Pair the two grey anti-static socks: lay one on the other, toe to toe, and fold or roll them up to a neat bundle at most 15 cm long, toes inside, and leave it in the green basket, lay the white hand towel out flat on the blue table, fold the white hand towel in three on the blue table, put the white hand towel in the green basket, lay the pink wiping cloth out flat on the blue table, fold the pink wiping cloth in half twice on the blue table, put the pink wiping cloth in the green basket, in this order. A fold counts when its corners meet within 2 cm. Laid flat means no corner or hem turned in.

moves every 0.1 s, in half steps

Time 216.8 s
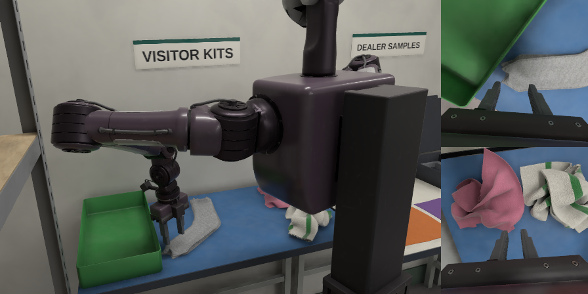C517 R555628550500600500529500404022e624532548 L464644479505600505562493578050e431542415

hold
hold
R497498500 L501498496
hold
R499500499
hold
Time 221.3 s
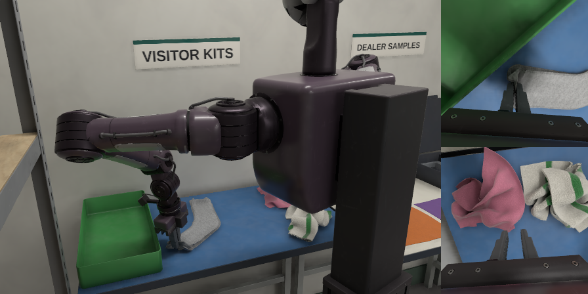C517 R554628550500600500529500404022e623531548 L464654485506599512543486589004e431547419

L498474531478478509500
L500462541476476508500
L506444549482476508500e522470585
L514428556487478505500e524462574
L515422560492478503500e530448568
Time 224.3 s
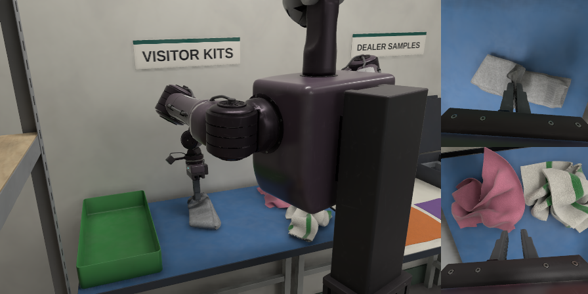C517 R555628550500600500529500404022e623532548 L478642538505598482473519594004e471544481

L528520502496484499500
L517526505499488499500
L506530508500494500500
L499534507
L496532507
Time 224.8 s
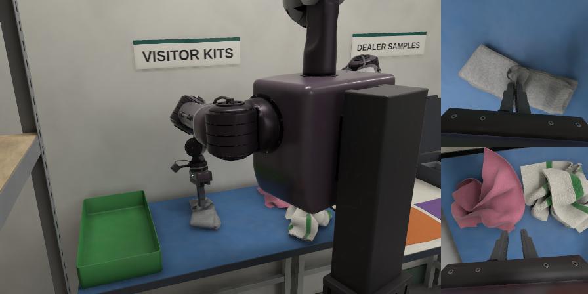C517 R554628550500600500529500404022e623532548 L481650541507598480466521592004e480552485

L495524506e541528511
L497516503501500501510
L499508499501500501506
hold
hold
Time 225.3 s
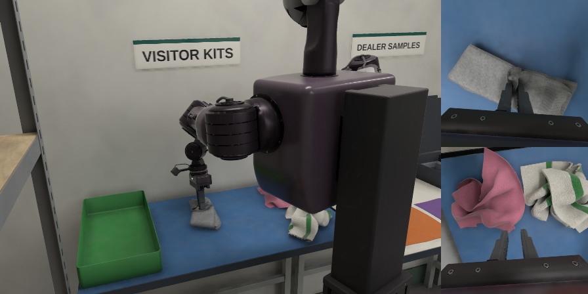C517 R555628550500600500529500404022e623532548 L481654543507598480467521592009e486556486

L500500492501500499504
R500498497 L498506490506500503500
L497502497514500505516
L496496504517500505500e447494481
L496496507517500505508
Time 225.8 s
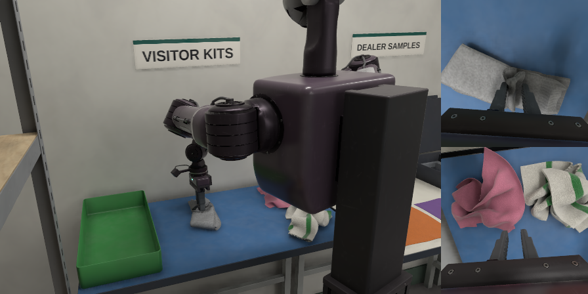C517 R554628550500600500529500404022e623532548 L480654544503599490466510594030e476554483

L497498506517500508500
L497496506519500506500
L496496510516500504500
L492496517513498504500
L491496522509500502500
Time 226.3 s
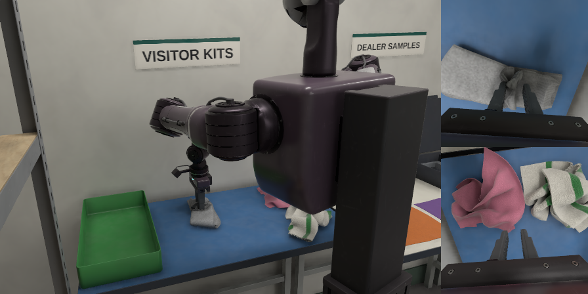C517 R555628550500600500529500404022e623532548 L479654548498600505465495594030e467552478

L490494523
L491494524
L491496524
L492500520
L492502517
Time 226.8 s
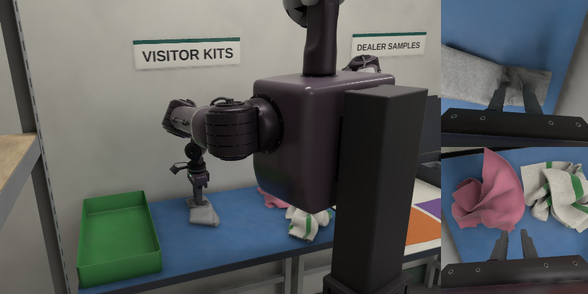C517 R555628550500600500529500404022e623532548 L476653555498600505466495594030e474554482

L493504510
L497502503
L499486499
L500468494500500500500
L500452489496500499500
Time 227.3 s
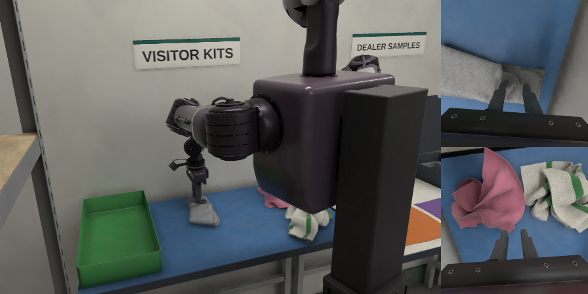C517 R554628550500600500529500404022e623532548 L475649557499600504466495594030e477553483

L502448483490500496528
L507466471494502497500
L512488454501504501500
L513498433506506503500
L515496422510508501500
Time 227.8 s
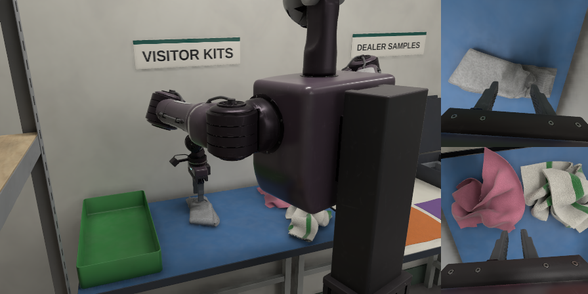C517 R554628550500600500529500404022e623532548 L478644545498600504469496595058e465547477

L519496414510508501500
L523498413509508502500e435508437
L524498416509510502500
L520498420509510502500
L516498433507508501500
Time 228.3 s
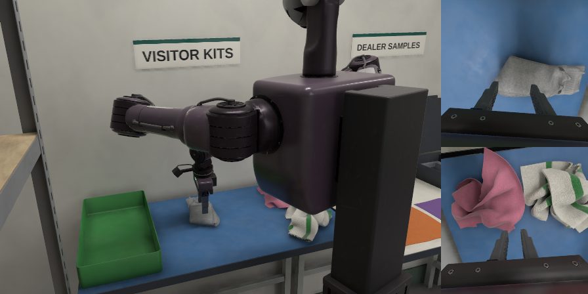C517 R555628550500600500529500404022e623532548 L484643523497599514478486596058e446547460

L512500449504504501500
L507500471503502500500
hold
hold
hold
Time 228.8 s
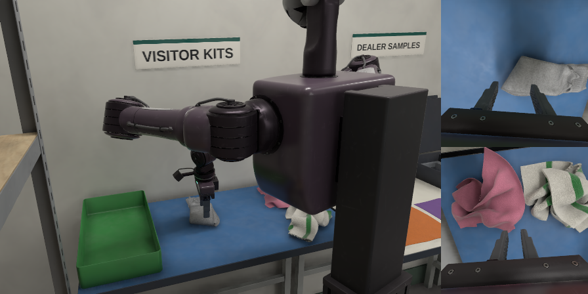C517 R554628550500600500529500404022e623532548 L485643518497599516479484596058e443547455

hold
hold
L499500499
hold
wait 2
L499516501500500500494
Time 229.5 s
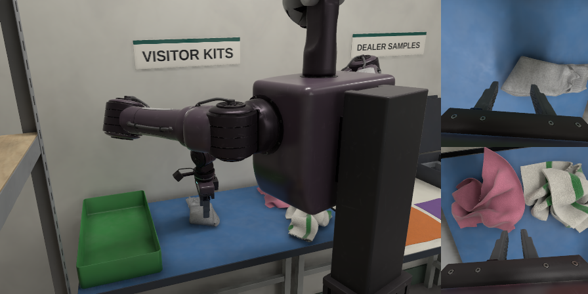C517 R555628550500600500529500404022e623532548 L485644519497599516479484596058e443547455

L497536506
L498548509
L499550507500500500500
L500540503
L500526500500500500494e509508511
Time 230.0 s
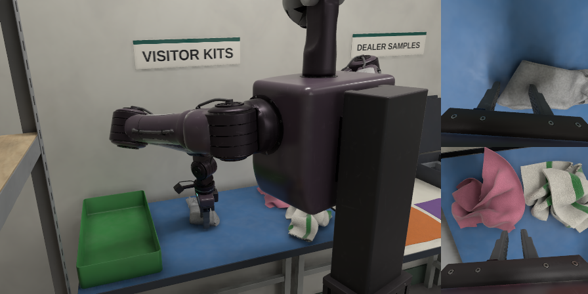C517 R554628550500600500529500404022e623532548 L484656521497599515479485597046e445554458

L499512501e507500510
L499504504500500500493e503506503
L497504506e504508504
L497504506500500500494e505500507
L497504506e506500508
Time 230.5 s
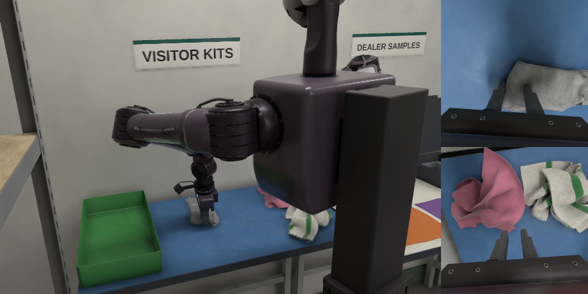C517 R555628550500600500529500404022e623532548 L484656523497599515479484597033e447553459

L497504503500500500493e504506504
L499504504e504506504
L499504501500500500493
L497504503
L497506503499500499493
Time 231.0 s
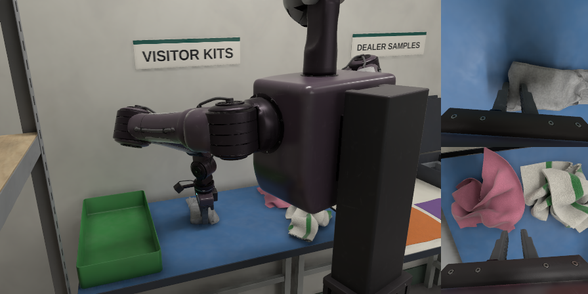C517 R555628550500600500529500404022e623532548 L484656525497599516479484596014e447554460

L499506504
L497506503499500501495
L497506503
L497506503500500500497
L496506504
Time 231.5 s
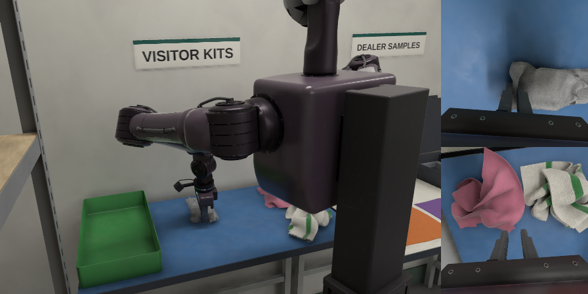C517 R555628550500600500529500404022e623532548 L483656527497599516479484596008e448554461

L496506504
hold
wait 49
L498502496
L498498496
L499492499
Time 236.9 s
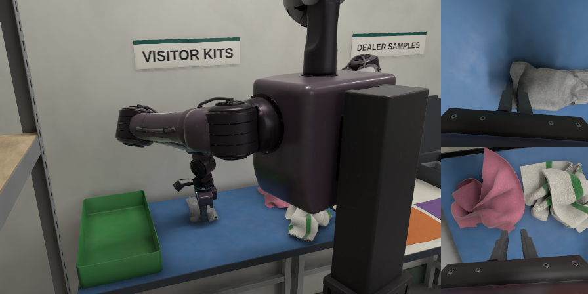C517 R555628550500600500529500404022e623532548 L483656527497599516479484596007e448553461

L500484497
L498488496
hold
L500498497
hold
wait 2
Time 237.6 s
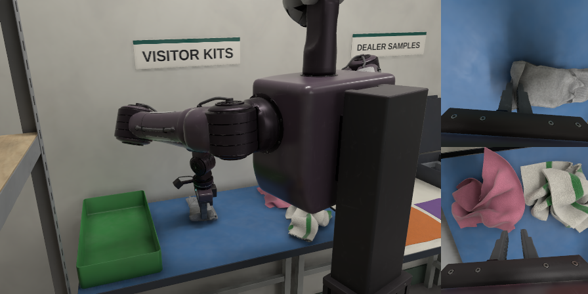C517 R555628550500600500529500404022e623532548 L483654527497599516479484597007e448552461

L502482486496500499500
L505462472491500498500
L505446456489500498500
L505436445486500498500
L503430443486500498500e487454482
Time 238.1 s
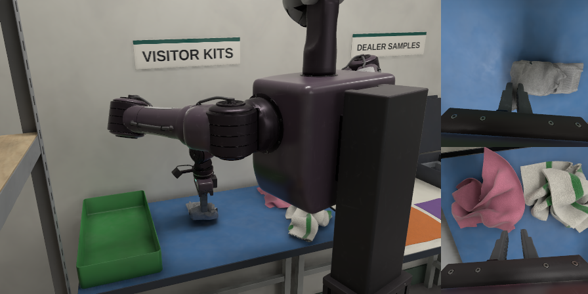C517 R555628550500600500529500404022e623532548 L484641517499600506479493598007e445547458

L504432446489500498500e489436482
L502444453491500498500e497436486
L501458463493500499500e500448489
L499476480
L500492492497500500500
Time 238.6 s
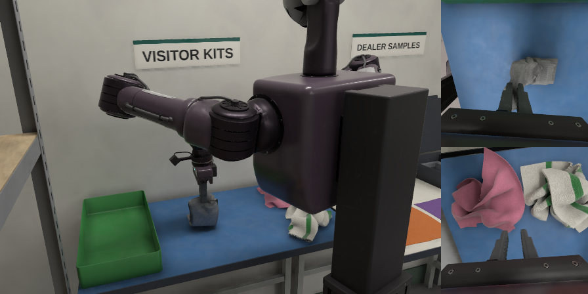C517 R555628550500600500529500404022e623532548 L485629508500600501479499598007e443533453

hold
hold
hold
hold
L495514512489500498500
L490528529479500494500e540502556
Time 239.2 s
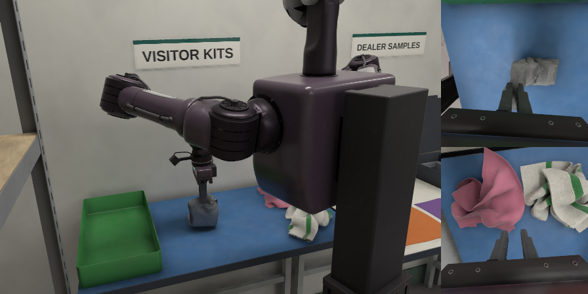C517 R555628550500600500529500404022e623532548 L484631509500600497479503598007e445534456

L486542547471500493500e563506580
L484548556470500494500e584518594
L487548553473500494500e598530591
L488542549479500497500e599546578
L490536540486500498500e593556561
